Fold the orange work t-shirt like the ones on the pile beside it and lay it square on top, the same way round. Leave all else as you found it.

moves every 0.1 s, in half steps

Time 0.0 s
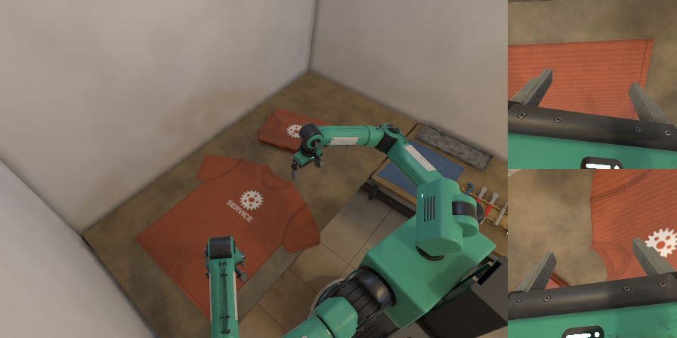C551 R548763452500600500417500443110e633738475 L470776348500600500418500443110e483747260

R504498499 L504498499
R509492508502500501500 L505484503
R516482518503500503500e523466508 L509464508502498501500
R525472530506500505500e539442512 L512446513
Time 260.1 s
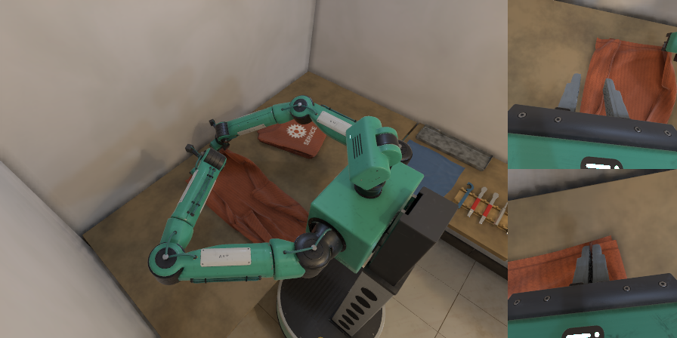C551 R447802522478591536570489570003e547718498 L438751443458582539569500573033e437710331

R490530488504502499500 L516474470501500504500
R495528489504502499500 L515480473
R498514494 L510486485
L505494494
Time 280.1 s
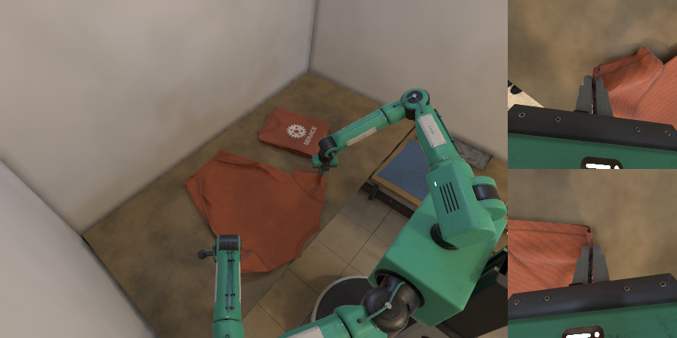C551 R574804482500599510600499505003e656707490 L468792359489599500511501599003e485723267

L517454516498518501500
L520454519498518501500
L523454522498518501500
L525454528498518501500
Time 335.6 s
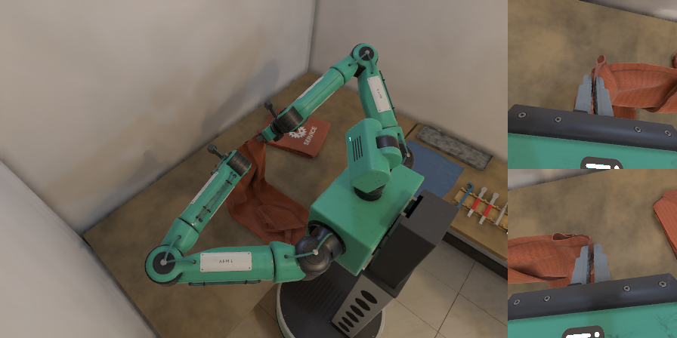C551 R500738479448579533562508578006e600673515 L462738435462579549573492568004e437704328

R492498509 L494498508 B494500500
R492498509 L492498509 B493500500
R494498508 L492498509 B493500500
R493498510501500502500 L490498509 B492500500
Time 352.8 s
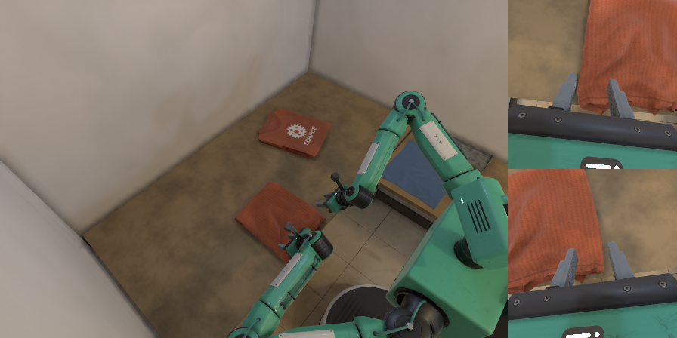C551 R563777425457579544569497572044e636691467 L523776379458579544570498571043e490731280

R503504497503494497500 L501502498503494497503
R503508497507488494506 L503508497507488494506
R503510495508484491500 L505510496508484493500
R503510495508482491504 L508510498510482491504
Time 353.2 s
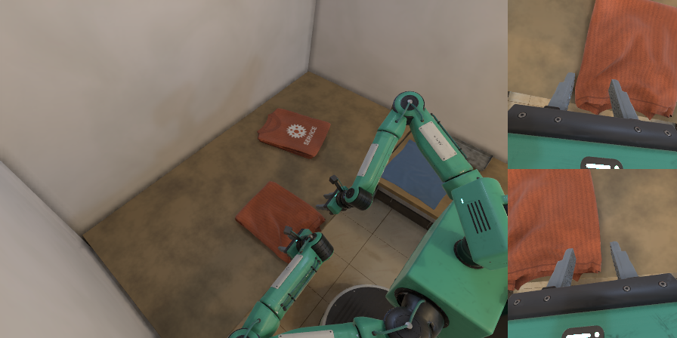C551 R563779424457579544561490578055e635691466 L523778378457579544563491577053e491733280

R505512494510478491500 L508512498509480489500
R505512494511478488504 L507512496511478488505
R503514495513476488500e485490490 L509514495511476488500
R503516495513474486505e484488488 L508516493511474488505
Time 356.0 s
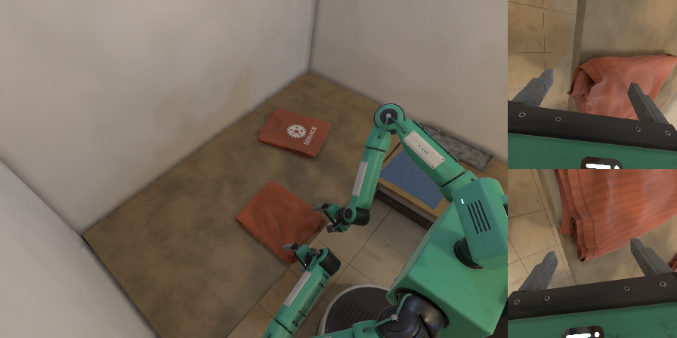C551 R566802417457581539440441554106e620697460 L532801373457581540441441556107e501766276

hold
hold
hold
R502508499e502518506 L502508499
R502518499e503534510 L502518499
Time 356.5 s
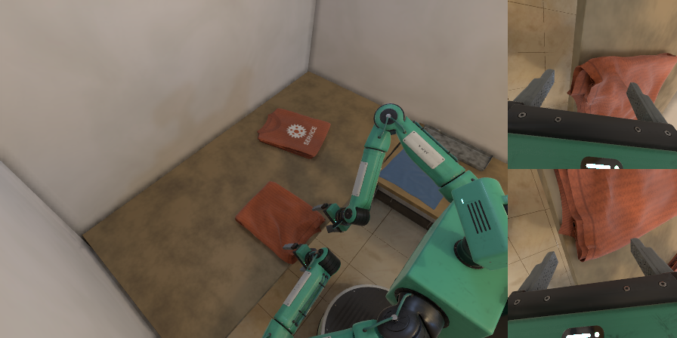C551 R566802417457581539440441554106e620699460 L532802373457581540441442556104e501766276

R500524500e509546518 L502524499
R500526500e506544513 L502526499
R502530499e497534505 L502530499
R499530498 L502532499
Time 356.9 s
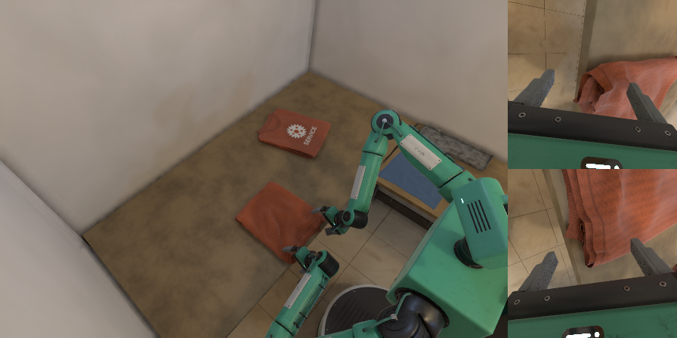C551 R565808417457581539440441555106e620707462 L532808373457581540441442556104e503768275

R499530498 L502530499
R500528500 L504528499e504506499
R502524499 L502524499e502502499
R502520499501500502503 L502520499501500502503
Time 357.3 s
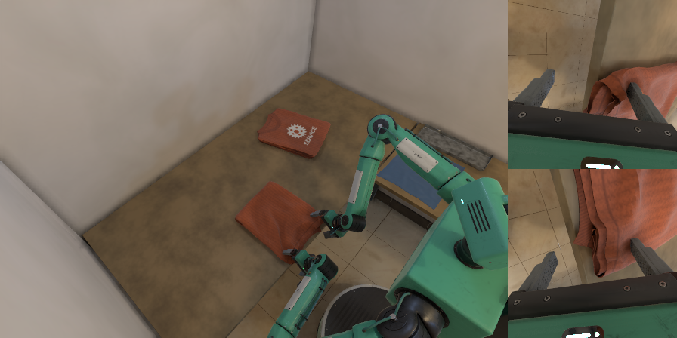C551 R565815417457581539440442554106e619713462 L532815373457581540441442556104e504770274

R503512497503500503500 L504512499503500503500
R508506493506502507497 L506504498506500507495
R510502491507504508500 L507500496509500508500
R510502491507504508494 L507500494509500508495
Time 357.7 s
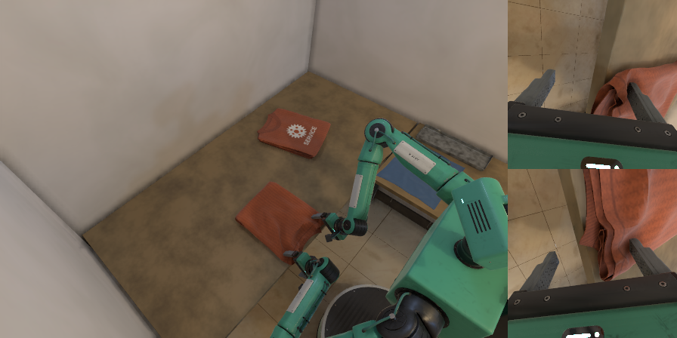C551 R566817416454578543443437553103e617717461 L533817373454578543444437553103e505772273

R510502493509502508500 L505500496507500508500
R508502493509502508500 L505502496507500508500
R508502491509502508500 L507502496509500508500
R510500491509504508497 L505502494509500508497
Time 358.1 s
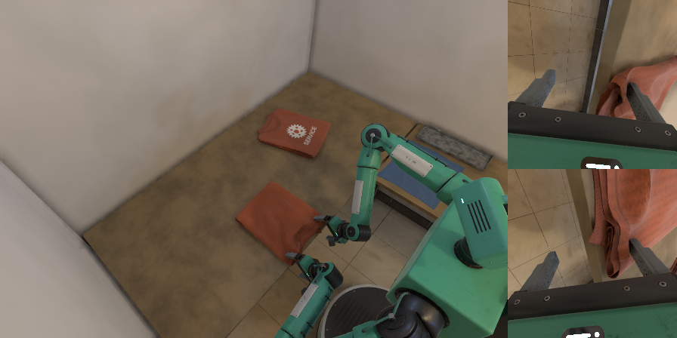C551 R567818414450572548448431550102e614721458 L533817372449572547448431550102e507773271

R510500491507504508507e484514488 L505500496507500508507
R508502491506502507500 L505500496507500508500
hold
hold
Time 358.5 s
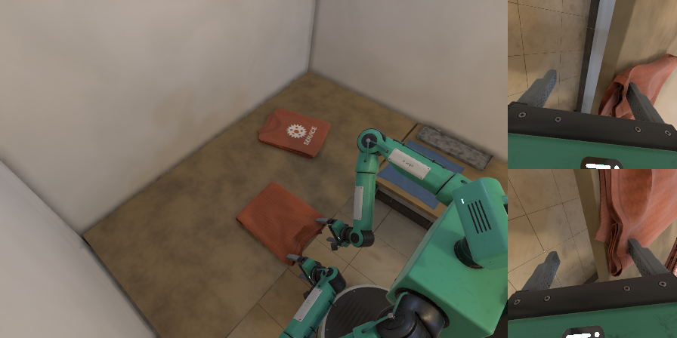C551 R569818413448567552452426548099e611724456 L534818371446567550451426546099e508775270

hold
hold
hold
R502492499498500499500 L504492499497500497500
R502486501494498495500 L504484499494500495500
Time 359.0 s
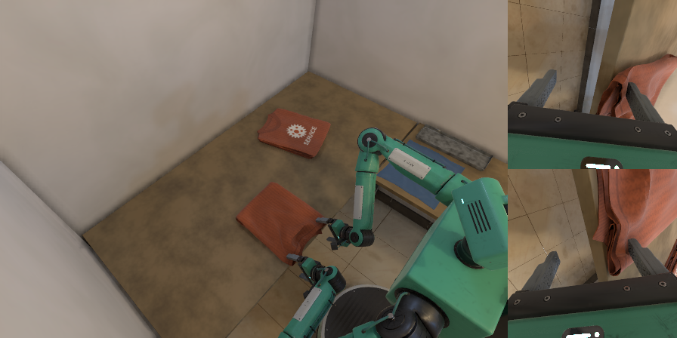C551 R569817413448569551451427548099e611723456 L534817371447569549450427547099e508774270

R503482503493498492500 L502480499494500493500
R503480503491498492500 L502480501491500490500
R501478502491498490500 L502478501491500490500
R501480502488496489500 L502476501491500490500
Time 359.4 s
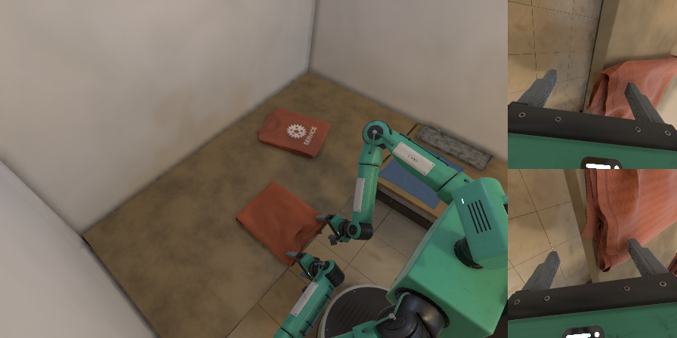C551 R569813413453575546445434552099e615717459 L534812372452575545446434552099e506772272

R501480502488496489500 L502480499488500489500
R501482502488496489500 L502482499488500487500
R499484502488498489500 L500484500488500487500
R497488503488498487500 L501486502486500487500
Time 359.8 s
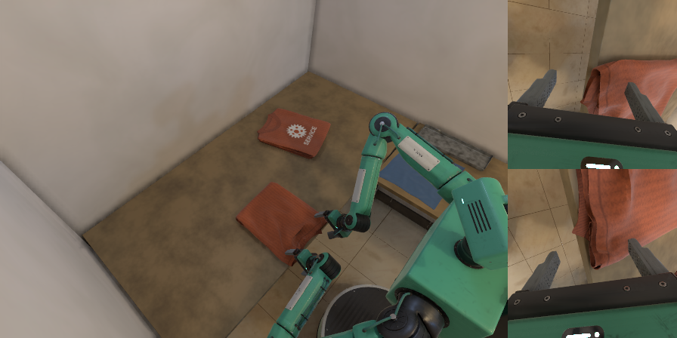C551 R568810414459583538439444556099e620710462 L534809372459583538440444557099e503769274

R497490505486498487500e519470507 L501490504486500487500
R497492505486500487500 L499492504488500487500
R497492505488500487500 L497492503488500487500
R495492506488500487500 L497494503486500487500
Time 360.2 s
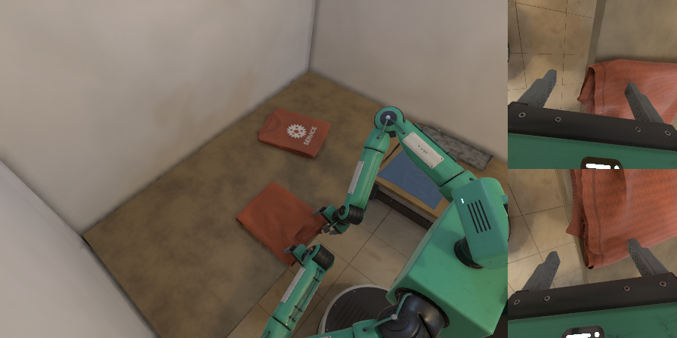C551 R567808415468590529433456560099e623705463 L533808372468590529435457562099e502767278

R495494506488500487500 L497494505488500487500
R495496506488500487500 L497494505488498487500
R499496504488500487500 L499496502488498489500e492488515
R501498502488500489500 L500498500489500491500
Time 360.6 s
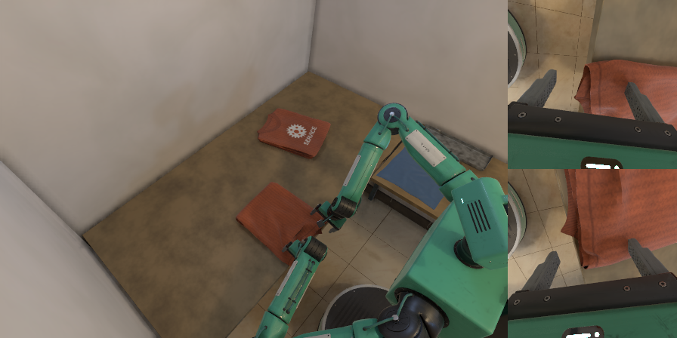C551 R566808416477595521430469564099e625702464 L532807373477595521431469565099e500765281

R500504500491500490500 L502506499491500490500
R502512499491500490500 L504514499491500490500
R503522497491500492500 L504522499491500492500
R504526499494500493500e494516500 L503526497494500493500
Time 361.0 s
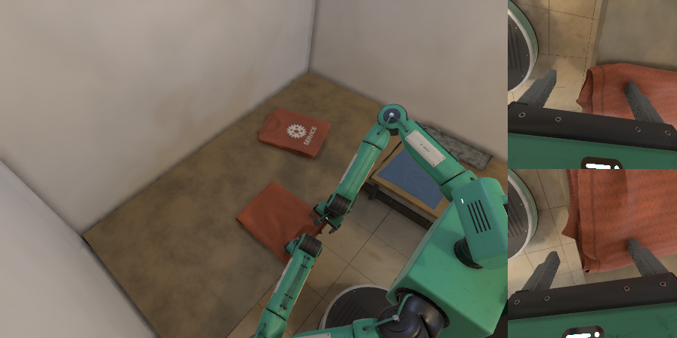C551 R566811416484598515428478566099e626703465 L533811373483598514429478567099e500765283

R507518496e491508496 L505518494
R510506491501500502500 L506506492501500502500
R513504488 L510504491
R516504489502500501500 L510504493502500501500
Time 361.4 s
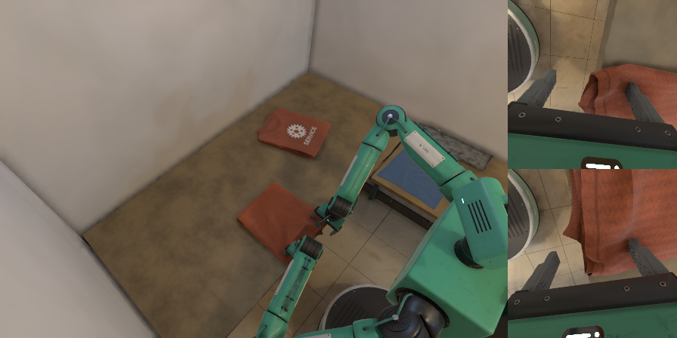C551 R567812414483597515428477565100e625704464 L534812372483597515429477567099e501766282

R516504489502500501500 L508502493502500501500
R515504487502500501500 L510504491502500501500
R515504487502500501500 L512504490501500502500
R515502487501500502500 L510502491501500502500
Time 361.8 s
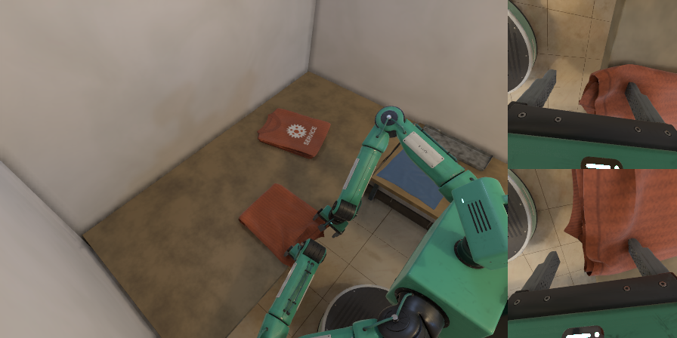C551 R570813412480596518428474565100e624705464 L535813371481597517430474566099e501766280

R510502493
L505502496
hold
hold
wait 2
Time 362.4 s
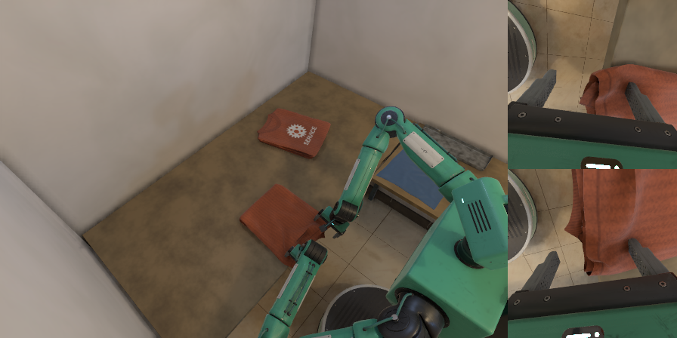C551 R570813412480596517429473565100e624705464 L536813370480596518430474566099e502767280

R508502493500500500500 L505502496500500500500
R514502490502500501500 L508502493501500502500
R515502487 L510502491501500502500
R515502487502500501500 L509504489501500502500
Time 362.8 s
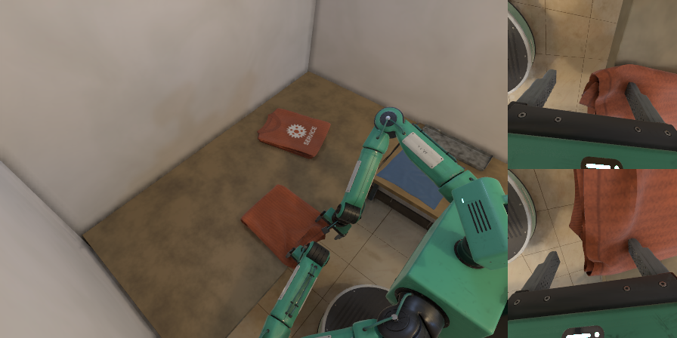C551 R572813410479596519429471564099e624706464 L537813369479596519430472566099e502767279

R515502487 L510504491501500502500
R515504487501500502500 L510502491502500501500
R515504487501500502500 L510502491502500501500
R515502487502500501500e490500495 L510504491501500502500
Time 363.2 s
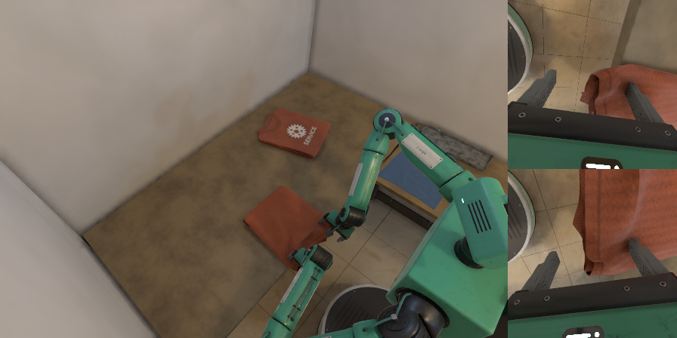C551 R575813408477595521430469564100e623708464 L538813368477595521431469565099e502768277

R515502487502500501500 L510502491501500502500
R514504490503500503500 L510502491503500503503
R510506493509502508500 L505506496509500510500
R504506499515504514497 L501506502515500516493
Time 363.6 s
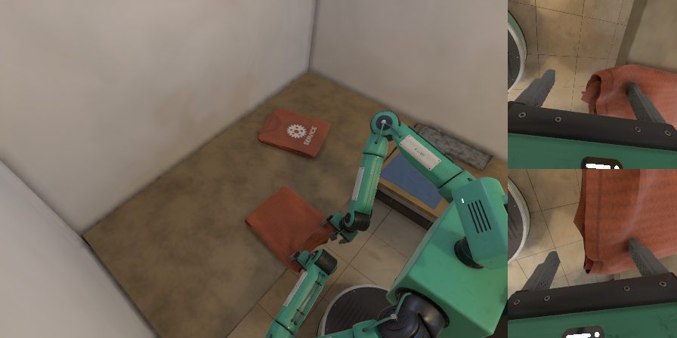C551 R576814406472592526432462563099e621709462 L539814367471592526433461563102e503769276

R498506501518504518500 L499504502518502518500
R498506501518504520497 L499504502518500518500
R498506501518504520500 L497504503518500520500
R497504503518504520500 L499504504518500520496
